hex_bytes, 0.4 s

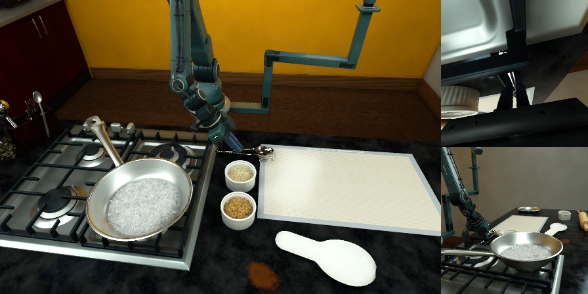R 39 596 683, 58 81 -7, 12 0 99, 8. Camera 1513, -2 65 76, 100 3 0

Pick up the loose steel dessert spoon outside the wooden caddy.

7A07FF77C800800800FFF
